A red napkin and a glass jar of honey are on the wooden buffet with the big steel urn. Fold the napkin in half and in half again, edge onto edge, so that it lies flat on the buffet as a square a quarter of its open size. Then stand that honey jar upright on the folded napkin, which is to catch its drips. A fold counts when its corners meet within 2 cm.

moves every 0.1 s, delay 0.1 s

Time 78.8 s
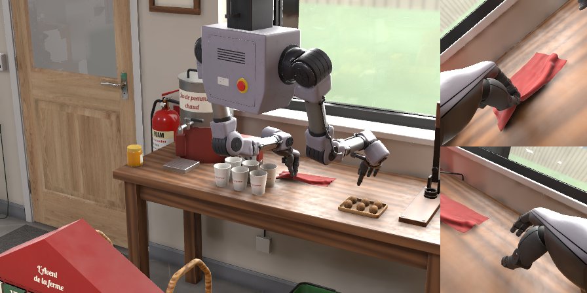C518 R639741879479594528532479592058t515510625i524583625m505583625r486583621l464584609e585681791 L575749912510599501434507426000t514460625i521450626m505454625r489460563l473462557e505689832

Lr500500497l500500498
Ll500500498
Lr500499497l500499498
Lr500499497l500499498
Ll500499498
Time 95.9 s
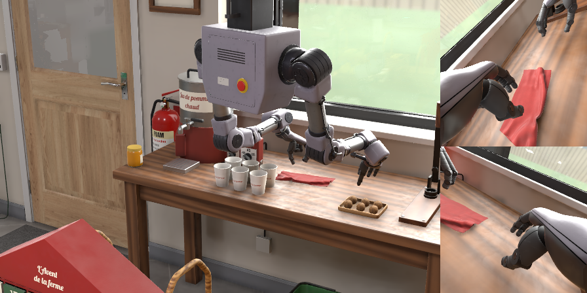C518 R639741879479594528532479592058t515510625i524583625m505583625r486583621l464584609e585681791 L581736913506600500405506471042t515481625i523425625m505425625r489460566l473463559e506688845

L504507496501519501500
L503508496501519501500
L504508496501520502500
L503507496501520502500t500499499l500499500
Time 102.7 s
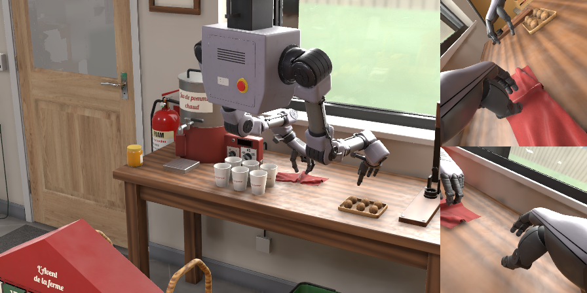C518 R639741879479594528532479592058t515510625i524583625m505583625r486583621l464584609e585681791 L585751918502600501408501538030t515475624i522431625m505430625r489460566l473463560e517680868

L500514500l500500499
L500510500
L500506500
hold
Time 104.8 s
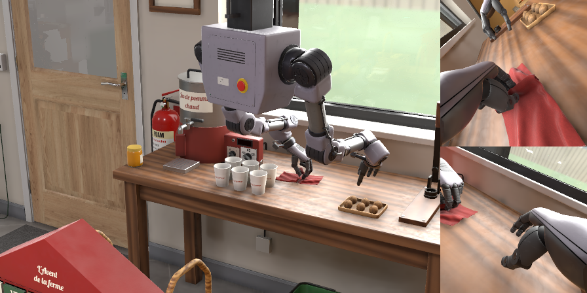C518 R639741879479594528532479592058t515510625i524583625m505583625r486583621l464584609e585681791 L585755918503600501408502538000t517454620i521441624m505446622r488458556l472461551e518679869

L499502499499499500500t503476487r500499499l500499499
Li498519493m500511495
L500503499500500500500r500499500
L500503499t503475486i498520492m500512494
hold
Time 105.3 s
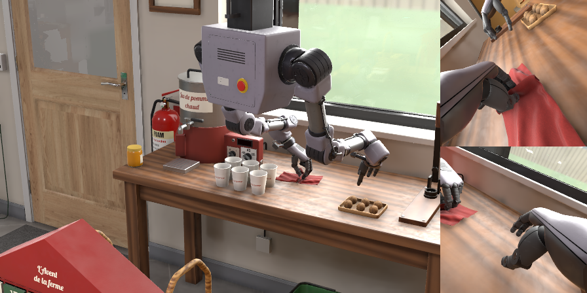C518 R639741879479594528532479592058t515510625i524583625m505583625r486583621l464584609e585681791 L585755918503600500408503538000t517454621i521442625m505447623r488457556l472460551e518679869

Lt503474486
hold
L499502499501500501500t503477488i499517493m500510495r500501501l500500501
L500501500501500502500t500492497i499508497m500501499r500502504l500501504
L501501500502500504500t499511502i500497499m500492501r500501505l501503506
L500500500503500506500t498517503i501493500m500488502r500502507l500501505
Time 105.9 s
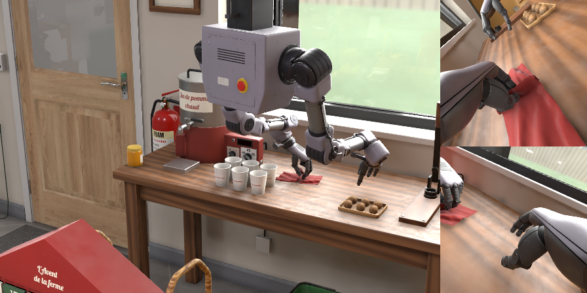C518 R639742879479594528532479592058t515510625i524583625m505583625r486583621l464584609e585681791 L585755918501600501408501538000t517455621i521442625m505446623r488458558l472461553e519679869

L500500500503500507500t498520503i501492500m500488502r500502507l500501505
L500499500503500507500t499512502i501492501m500494501r500501505
L499499500503500506500t500503501i501494501
L498499500502500505500i500495501
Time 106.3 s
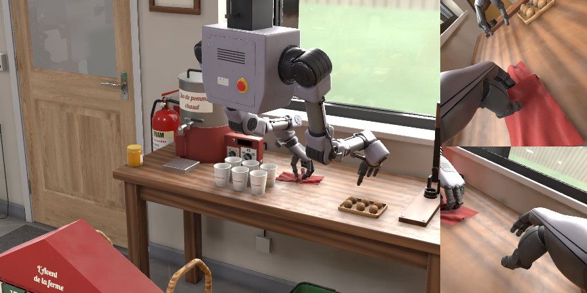C518 R639741879479594528532479592058t515510625i524583625m505583625r486583621l464584609e585681791 L584754918492600505408491538024t515473624i522435625m505434625r489460566l473462559e521679867

L498500501501500504500
L498501501
L498501501501500501500i500499501
Li500500501
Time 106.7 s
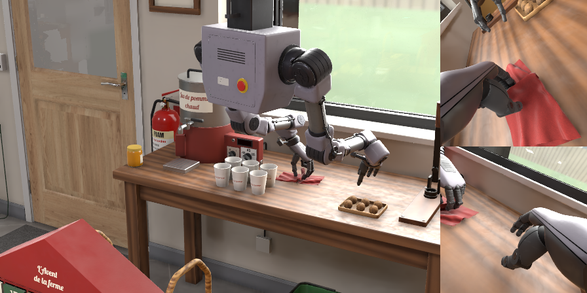C518 R640741879479594528532479592058t515510625i524583625m505583625r486583621l464584609e585681791 L583754919488599507408486538024t515472625i522431625m505434625r489460566l473462559e522678867

hold
Li500502500
hold
Lt500497500i500505500m500503501
L500502499t500496499i500503499m500501500
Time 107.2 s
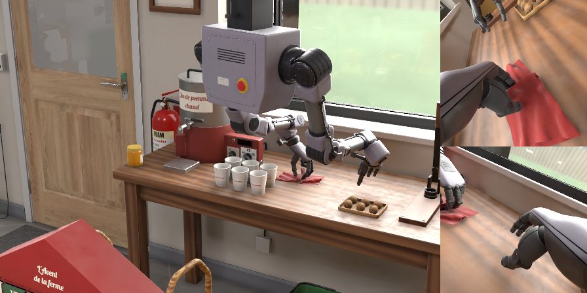C518 R640741879479594528532479592058t515510625i524583625m505583625r486583621l464584609e585681791 L583754919488599507408486538020t515471625i522435626m505435626r489460566l473462559e522678867

L500502499499500499500t501488497i499507498m500505498r500500498l500500499
L501501499498500496500t500499500i500501500m500502500r500501500l500500501
L500501500498500494500t500496499i500503500m500503500r500500499l500500499
L499501501497500492500t501492498i500505499m500505499r500500497l500500498
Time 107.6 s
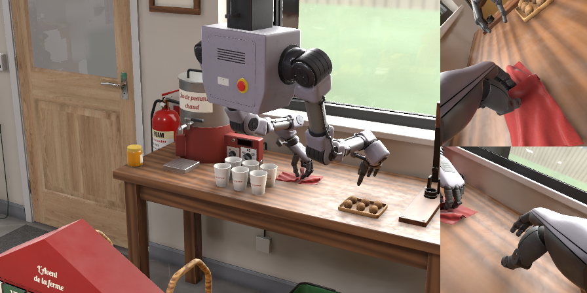C518 R639741879479594528532479592058t515510625i524583625m505583625r486583621l464584609e585681791 L584754918494600505408492538011t515465623i522440625m505439625r489460565l473462559e521679867

L498502501497500492500t500503500i500499500m500499500r500500501l500500501
L498502501497500493500t500506502m500498501l500500501
L499501500498500495500t499506502i500497501m500498501
L500501499499500497500t500495499i500502500m500503499r500499500
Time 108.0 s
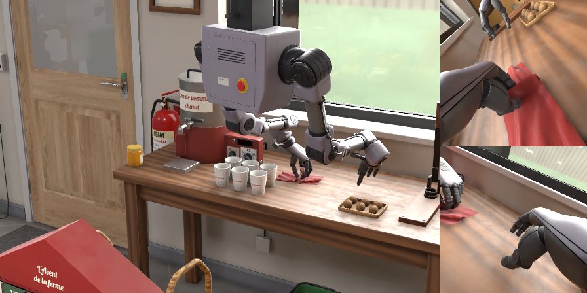C518 R639741879479594528532479592058t515510625i524583625m505583625r486583621l464584609e585681791 L584755919502600501408501538013t515466624i522439625m505438625r489460566l473462559e517679869

L501501499t501482494i499509497m500509496r500500497l500500498
L502501498t503471487i499515494m500514493
L503500499t504471485i499515494m500514493r500500497l500500497
L503500499r500500497
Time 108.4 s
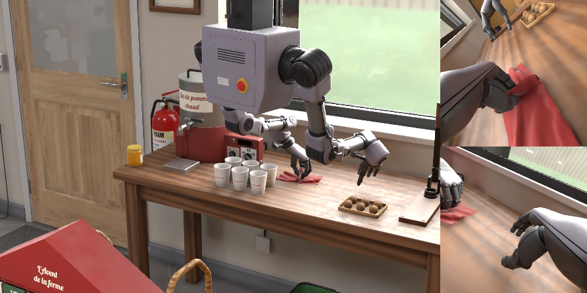C518 R639741879479594528532479592058t515510625i524583625m505583625r486583621l464584609e585681791 L584755918503600501408502538000t515456621i521443624m505446622r489460563l473462557e517679869

L502500499i499515494m500511495r500500497l500500498
Lt504474486i499516494m500512495r500500497l500500498
Li499517493m500512494r500500497l500500498
Lt504473485m500513494l500499498
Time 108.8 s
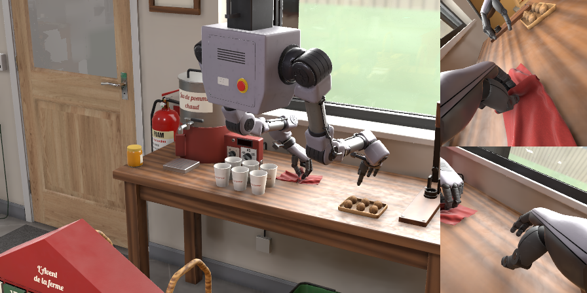C518 R639741879479594528532479592058t515510625i524583625m505583625r486583621l464584609e585681791 L585755918503600501408502538000t516456621i521443624m505447623r489460559l473462555e518679869

Lt504472485i499518493r500499498l500499498
Lr500499498l500499498
Lm500513493l500499498
L500501500t504471484i499518492m500513493r500499499
L503494499t504470484l500499499
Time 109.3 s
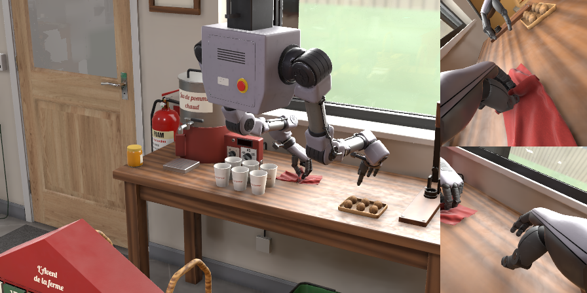C518 R639741879479594528532479592058t515510625i524583625m505583625r486583621l464584609e585681791 L585755918503600501408502538000t515457622i521444625m505447623r488459557l472461552e518679869

L507483499499500499500r500498499l500499499
L512473498498500498500i498519492
L515468498498500498500m500514492
L518467497498500498500
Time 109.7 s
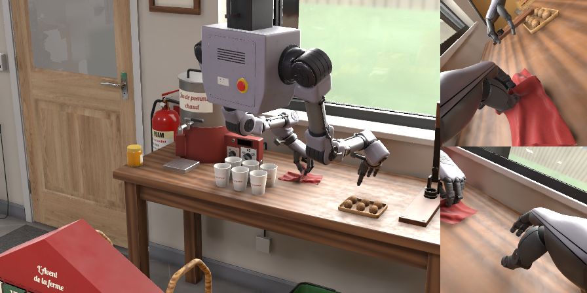C518 R639742879479594528532479592058t515510625i524583625m505583625r486583621l464584609e585681791 L588747917505600499408505538000t515456622i521443625m505447624r488457556l472460551e518680868

L520468497m500515492
L523470496t505469483
L526472496i498520491
L526476496
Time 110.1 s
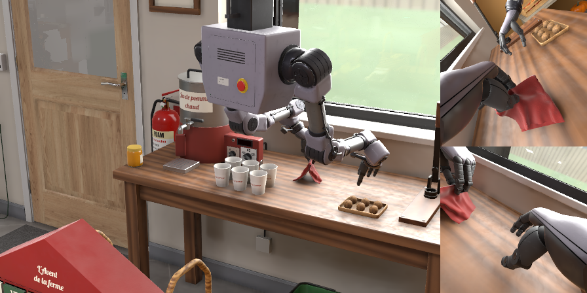C518 R639741879479594528532479592058t515510625i524583625m505583625r486583621l464584609e585681791 L597734916506600498408506538000t515457622i521443625m505447624r488457556l472460551e524678867

L523479497
L516485497
hold
hold
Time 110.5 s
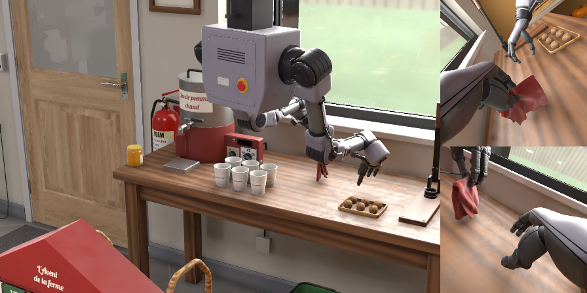C518 R640741879479594528532479592058t515510625i524583625m505583625r486583621l464584609e585681791 L605726914506600498408506538000t516456623i521443625m505447624r488457556l472460551e530675867

hold
L500500500
hold
hold
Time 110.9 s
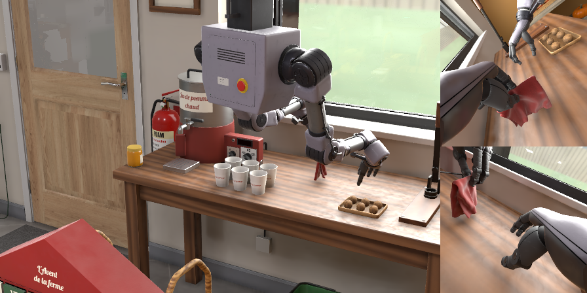C518 R639741879479594528532479592058t515510625i524583625m505583625r486583621l464584609e585681791 L605726914506600498408506538000t516456623i521443625m505447624r488457556l472460551e530675866

hold
hold
hold
hold
